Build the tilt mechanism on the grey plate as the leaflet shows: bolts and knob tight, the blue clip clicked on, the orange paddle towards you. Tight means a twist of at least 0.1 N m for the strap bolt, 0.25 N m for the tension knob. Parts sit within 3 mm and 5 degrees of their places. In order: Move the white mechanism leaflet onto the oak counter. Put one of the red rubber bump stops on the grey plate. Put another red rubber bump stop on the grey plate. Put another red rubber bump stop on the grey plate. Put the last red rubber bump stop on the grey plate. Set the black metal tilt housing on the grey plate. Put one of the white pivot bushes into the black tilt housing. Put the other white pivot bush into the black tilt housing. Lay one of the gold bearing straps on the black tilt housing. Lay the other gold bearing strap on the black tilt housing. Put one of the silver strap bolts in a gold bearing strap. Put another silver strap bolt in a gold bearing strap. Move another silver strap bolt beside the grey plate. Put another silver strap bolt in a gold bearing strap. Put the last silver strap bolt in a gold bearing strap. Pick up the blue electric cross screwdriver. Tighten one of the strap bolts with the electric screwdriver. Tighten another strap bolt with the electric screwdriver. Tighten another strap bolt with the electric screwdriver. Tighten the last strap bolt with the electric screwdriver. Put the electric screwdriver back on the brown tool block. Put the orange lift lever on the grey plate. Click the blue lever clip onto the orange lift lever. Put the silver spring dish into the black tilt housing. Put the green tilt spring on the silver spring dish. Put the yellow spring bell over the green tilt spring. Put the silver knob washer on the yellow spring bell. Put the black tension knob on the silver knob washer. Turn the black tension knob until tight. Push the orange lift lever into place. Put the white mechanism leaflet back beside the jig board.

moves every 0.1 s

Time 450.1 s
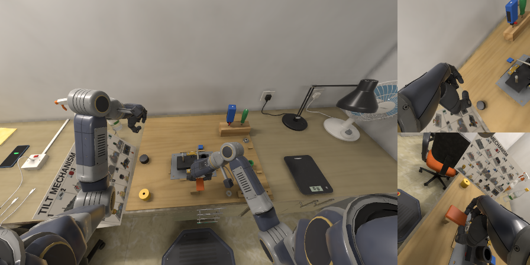C550 R500662313497600499400497492018t517523607i517568608m506545562r490543556l478542551e561633255 L442609350501600500480500402010t518471607i517435608m507456574r490460566l478461559e424618279 E496550

R479532488
R488524492
R495514496
hold
hold
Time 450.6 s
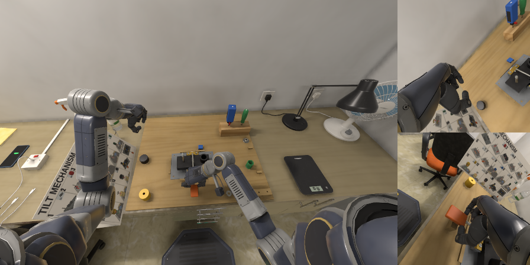C550 R495671311497600499400497491018t517523607i517568608m506545562r490543556l478542551e559634251 L442609350501600500480500402010t518471607i517435608m507456574r490460566l478461559e424618279 E496550

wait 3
R501500500
hold
hold
R501499499
hold
hold
R501502499501500500500
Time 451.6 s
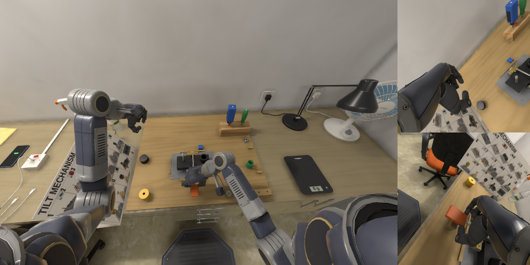C550 R496671311497600499400497492018t517523607i517568608m506545562r490543556l478542551e559634251 L442609350501600500480500402010t518471607i517435608m507456574r490460566l478461559e424618279 E496550

R501505500503500500500
R501507500
R501507499
R501507499501500500500
R501506499
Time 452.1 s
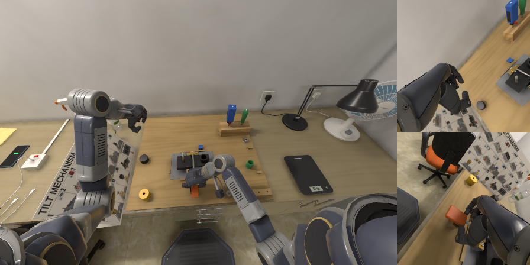C550 R496675311497600502400497491018t517523607i517568608m506545562r490543556l478542551e558634249 L442609350501600500480500402010t518471607i517435608m507456574r490460566l478461559e424618279 E496550

R500505499
R500504500
hold
R501500499
hold
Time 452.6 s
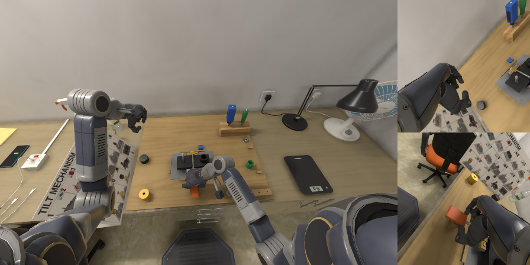C550 R496677311497600503400497491018t517523607i517568608m506545562r490543556l478542551e558634248 L442609350501600500480500402010t518471607i517435608m507456574r490460566l478461559e424618279 E496550

hold
hold
hold
hold
Lt500503504i499496506
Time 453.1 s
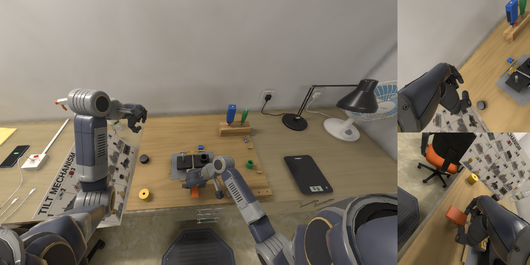C550 R496677311497600503400497491018t517523607i517568608m506545562r490543556l478542551e558634248 L442609350501600500480500402010t518471607i517435608m507456574r490460566l478461559e424618279 E496550

Rt500514494 Lt500513513i497484515
Lt501525517i498469516
Lt500533512i499467508
Lt498528504
Lt497516499i501491499
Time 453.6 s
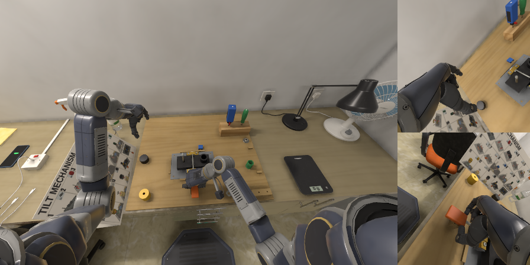C550 R496677311497600503400497491018t517524607i517568608m506545562r490543556l478542551e558634248 L442609350501600500480500402064t517506624i515397624m507456574r490460566l478461559e424618279 E496550

hold
Lt499502499i500499500
hold
hold
hold
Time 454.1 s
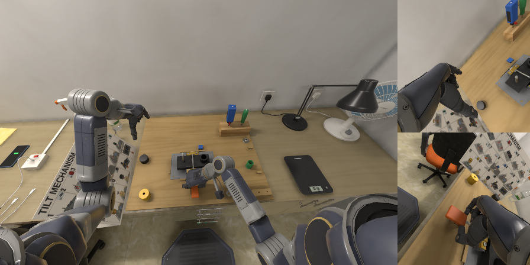C550 R496677311497600503400497491018t517524607i517568608m506545562r490543556l478542551e558634248 L442609350501600500480500402072t515512623i515394624m507456574r490460566l478461559e424618279 E496550

hold
hold
hold
hold
hold
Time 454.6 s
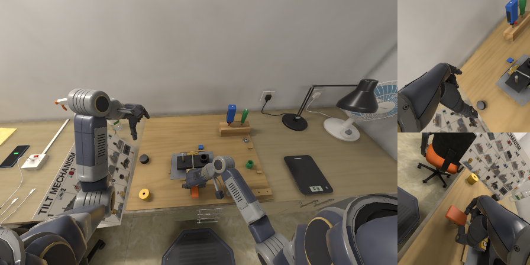C550 R496677311497600503400497491018t517524607i517568608m506545562r490543556l478542551e558634248 L442609350501600500480500402072t515512623i515394624m507456574r490460566l478461559e424618279 E496550

hold
hold
hold
hold
Rt499510496i502488495
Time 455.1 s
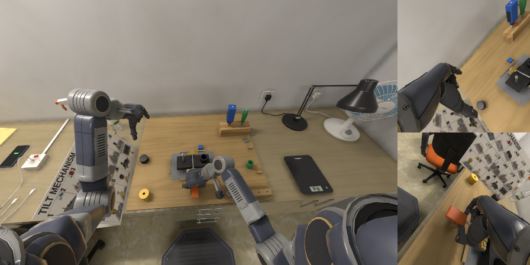C550 R496677311497600503400497491018t517524607i517568608m506545562r490543556l478542551e558634248 L442609350501600500480500402072t515512623i515394624m507456574r490460566l478461559e424618279 E496550

Rt500504499i501496499
Rt500499500i500501500
Rt500498500i500502500
Rt500496500i500503500
Rt499495500i499504500
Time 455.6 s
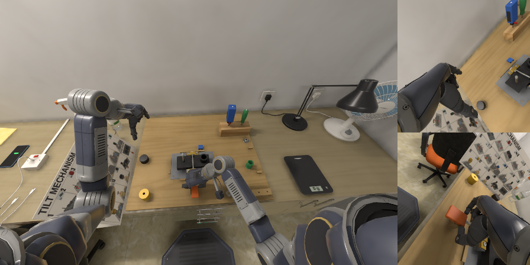C550 R496677311497600503400497491021t517521607i517570609m506545562r490543556l478542551e558634248 L442609350501600500480500402072t515512623i515394624m507456574r490460566l478461559e424618279 E496550

Rt499494500i499508499m500499505r500498504l501498502
Rt499497500i499506499m500499506r500499503l501497503
Rm500501507r500498507l500499504
Rm500500506r500500504l500499503
Rm500500505r500500502
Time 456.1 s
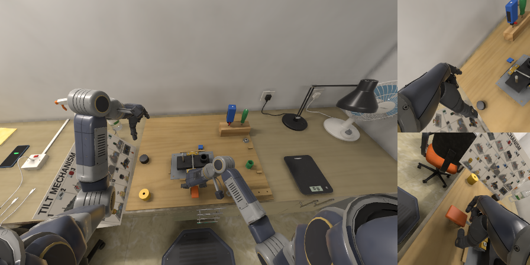C550 R496677311497600503400497491030t516517607i516577608m506545570r490541562l478540555e557634248 L442609350501600500480500402072t515512623i515394624m507456574r490460566l478461559e424618279 E496550

Rm500499504r500500502l500500502
R501498499l500500502
R501493500
R503488502500501500500r500500502l501500502
R510482509500505500500
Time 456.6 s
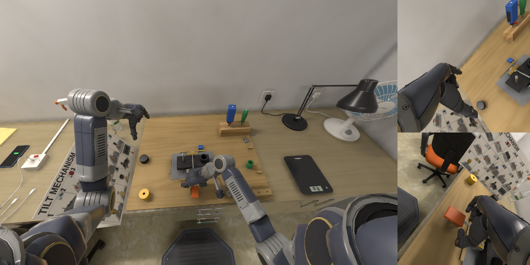C550 R496674312497600503400497492029t516517607i516577608m506544574r490541564l478539558e558634249 L442609350501600500480500402072t515512623i515394624m507456574r490460566l478461559e424618279 E496550

R519478518500510500500l501500502
R527477526499515500500r500499501l500500501
R532478531499518500500
R535479533500518500500
R536478534500518499500
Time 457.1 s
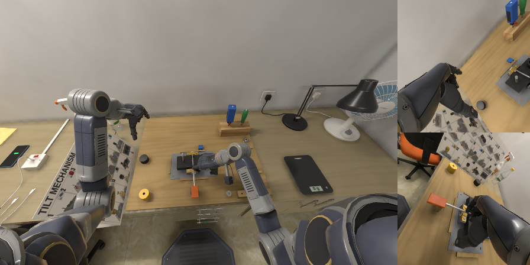C550 R511663326497600503402497519029t516517607i516577608m506544574r490540566l479539560e560634253 L442609350501600500480500402072t515512623i515394624m507456574r490460566l478461559e423618279 E496550

R536479534499519499500e515496520
R535479533499519500500e516494521
R535479533500519500500
R534479534500518499500
R534479533500518499500
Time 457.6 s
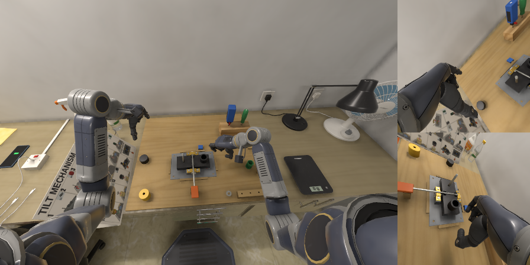C550 R530651345499600502415498552029t516517607i516577608m506544574r490540566l479539560e568631265 L442609350500600500480500402072t515512623i515394624m507456574r490460566l478461559e423618279 E496550

R532480531500517500500
R526484525500514500500
R518489516500510500500
R509494507
hold
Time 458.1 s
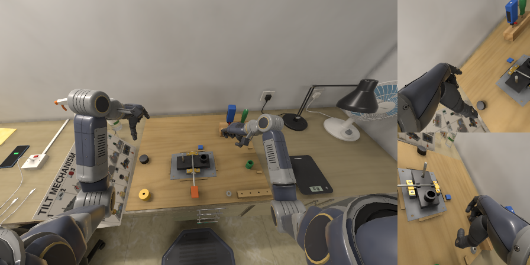C550 R542644357499600501428499570029t516517607i516577608m506544574r490540566l479539560e572627272 L442609350500600500480500402072t515512623i515394624m507456574r490460566l478461559e423618279 E496550

hold
hold
hold
hold
R499500499
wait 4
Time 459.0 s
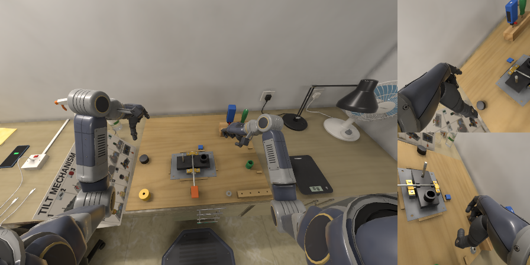C550 R542644357499600502428499569029t516517607i516577608m506544574r490540566l479539560e572627272 L442609350500600500480500402072t515512623i515394624m507456574r490460566l478461559e423618279 E496550

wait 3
R500501499 L500501499
R500507499e502507502 L500508499e500508501
R500516499e502516502 L500516499e500517501
R500522499e501521501 L500522499e500522500
R500526499e499522499 L500525499e501523497
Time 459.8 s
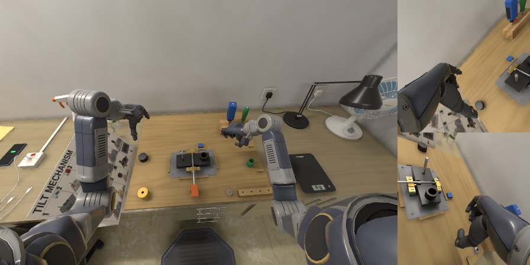C550 R542645357499600502428499569029t516517607i516577608m506544574r490540566l479539560e572627272 L442609350501600500480500402072t515512623i515394624m507456574r490460566l478461559e424618279 E496550

R500524499e499521499 L500524499e501523497
R500519499e500520501 L500520498e500520500
R500518499e501520502 L500518498e500520501
R500517499e501520502 L500517499e499519503
R501512499e502517504 L500512500e498515505
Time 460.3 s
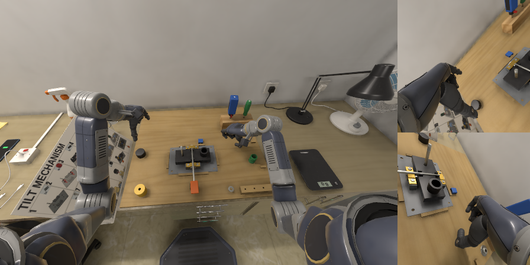C550 R542645357499600502428499570029t516517607i516577608m506544574r490540566l479539560e572627272 L442610350500600500480500402072t515512623i515394624m507456574r490460566l478461559e424618278 E496550

hold
R500500499
hold
hold
hold
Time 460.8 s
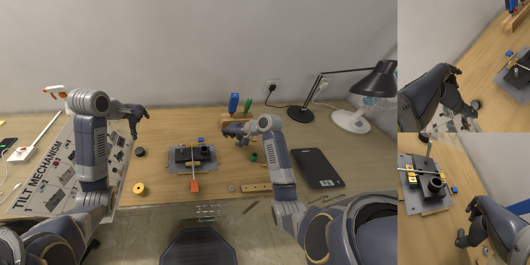C550 R542644357499600502428498569029t516517607i516577608m506544574r490540566l479539560e572627272 L442609350500600500480500402072t515512623i515394624m507456574r490460566l478461559e423618279 E496550

hold
hold
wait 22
L501500499t500498501i500501500
L505503500500503501500t500485502i500509502
L511507503501507501500t500483502i500512502
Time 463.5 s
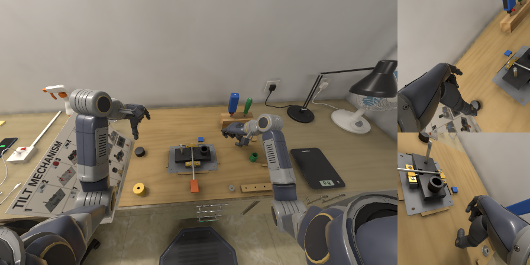C550 R542644357499600502428498569029t516517607i516577608m506544574r490540566l479539560e572627272 L444610351500600500477500403061t515504625i515400625m507456574r490460566l478461559e424618279 E496550

L518513506501512502500i500515501
L524517507501515503500t500491499i500512500
L526519509502517503500t500490500i500510500
L527519509502518503500t500489500i500511500
L527519509502518503500t500491500r500500499
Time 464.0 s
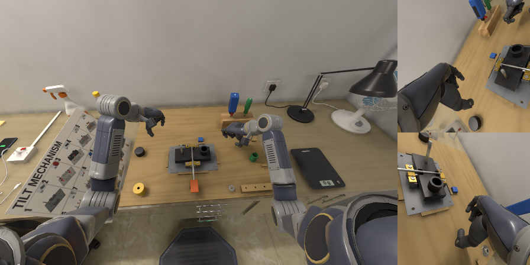C550 R542644357499600502428499569029t516517607i516577608m506544574r490540566l479539560e572627272 L457619356495600503449500414033t515486625i515420626m507456574r490460566l478461559e426619278 E496550

L527519509502518502500t500500499i500501500r499500500
L526520509502517502500t500502500i500502500
L526519508503517502500t500488498i501515497m500500499r500500499l501500499
L526519508503518502500t500498500i500502500m500500501r500500501l501500500
L526519509503518502500t500491499i500507499m500500499r500500499l500500499
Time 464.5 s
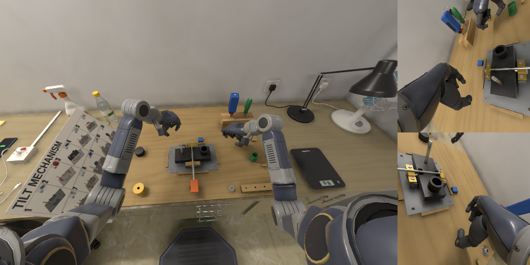C550 R542644357499600502428498569029t516517607i516577608m506544574r490540566l479539560e572627272 L471630361492599509423500436022t515480624i515428625m507456574r490460566l479461559e429619280 E496550

L526519509503517502500t500505501i500493501m500500501r500500501l500500501
L526519509503517502500i500496500
L526519508504518501500
L526519508504518501500
L525519509504517501500
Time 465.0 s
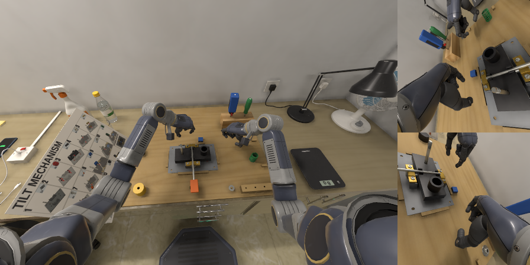C550 R542644357499600502428498569029t516517607i516577608m506544574r490540566l479539560e572627272 L485641367493598518406500465028t515483625i515423625m507456574r490460566l479461560e433616285 E496550

L525519509503517500500
L525519509503517500500
L525519508504517500500
L524519508504516500500
L520519507503514500500
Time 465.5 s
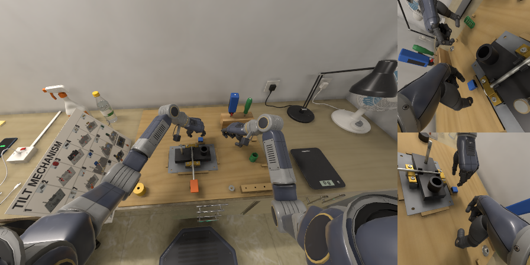C550 R542644357499600502428498569029t516517607i516577608m506544574r490540566l479539560e572627272 L499652373499597524400500496028t515483625i515423625m507456574r490460566l479461560e440611293 E496550

L513516505502510500500
L506511502502505500500
L501505501
hold
hold
hold
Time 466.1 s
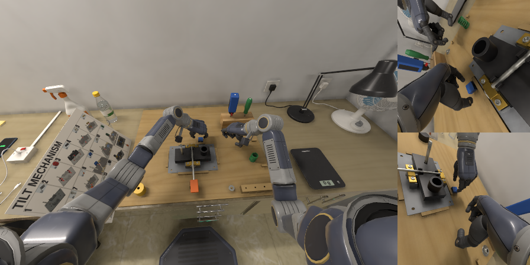C550 R542644357499600502428498569029t516517607i516577608m506544574r490540566l479539560e572627272 L502657374501597526400500503028t515483625i515423625m507456574r490460566l479461560e444609295 E496550

L504507499500499500500
L507513500500497500500
L505515501
L501513501
L500507500500500500500
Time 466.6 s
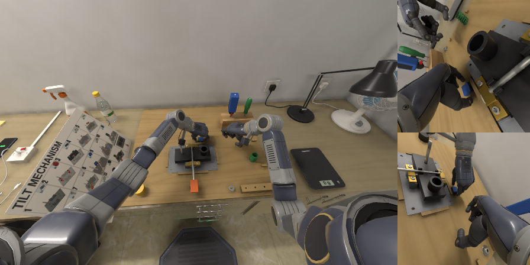C550 R541644357499600502428498569029t516517607i516577608m506544574r490540566l479539560e572627272 L504663375500597526400500500028t515483625i515423625m507456574r490460566l479461560e446609295 E496550

hold
hold
Lt500494499i500503500
Lt500493500i500504500
Li500504500
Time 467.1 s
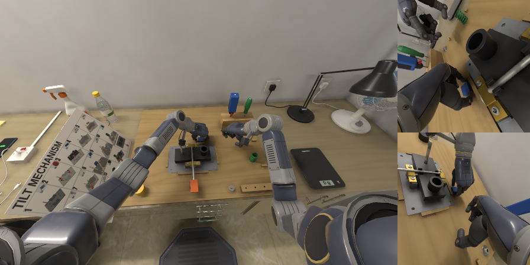C550 R542644357499600502428498569029t516517607i516577608m506544574r490540566l479539560e572627272 L504663375500597526400500500024t515480624i515425625m507456574r490460566l479461560e447609295 E496550

L499499499t500496500i500504500
L499498499t500496500i500504500
L500496499t500495500i500504500
L500494499t500496500i500504500
L499493499t500495500i500504500
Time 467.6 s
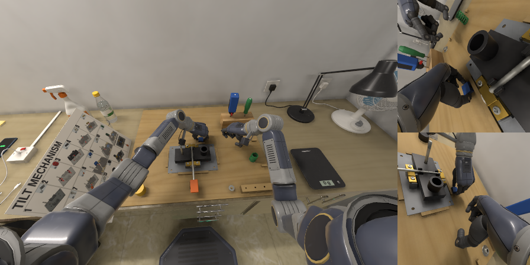C550 R542644357499600502428498569029t516517607i516577608m506544574r490540566l479539560e572627272 L504662375500597526400500500015t515474625i515431625m507456574r490460566l479461560e446609295 E496550

L499493499t500495500i500504500
Lt500497499i500503499
Lt500490497i501511497m500500498r500499498l500500498
L500499498t501482494i502518494m500500497r500500497l501500497
Lt502479493i503520494m500500497r500500497
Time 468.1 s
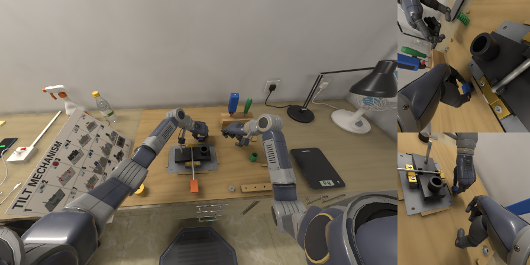C550 R542644357499600502428498569029t516517607i516577608m506544574r490540566l479539560e572627272 L504660375500597526400500500011t515471624i515433625m507456573r490460564l479461558e446608295 E496550

Li503520494m500500497r500500497l501499497
L499499499m500500497r500500497
R500494499e500495502 L499494499m500500497r500500497l500500498e499492503
R500486499e500487502 L499486499m500500497r500500497l500500498e499485503
R499479499e501480502 L500479499e500479502
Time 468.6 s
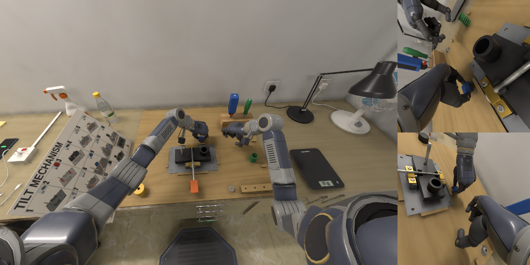C550 R542644357499600502428498569029t516517607i516577608m506544574r490540566l479539560e572627272 L504660375500597526400500500011t515470624i515433625m507456568r490460560l479460555e445608296 E496550

R499474499e502477503 L500475498m500500497r500499497l500499498e501477502
R500474499e501477503 L499474498e501477502
R500477499e500478502 L499476499m500500497l500499498e501477501
R499479499e500479501 L499478499e501477502
R499480499e500479501 L500480499m500499498r500499499e502478501
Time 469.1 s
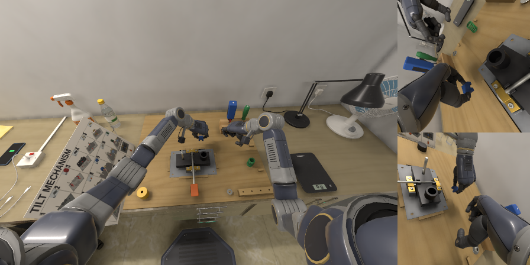C550 R542643357499600502428498569029t516517607i516577608m506544574r490540566l479539560e572627273 L504659375500597526400500500011t515470624i515433625m507456564r490459557l478459552e445608296 E496550

R499486498e499481498 L499485499e503479501
R500494498
L500499498r499499499l500499499
hold
R499498500
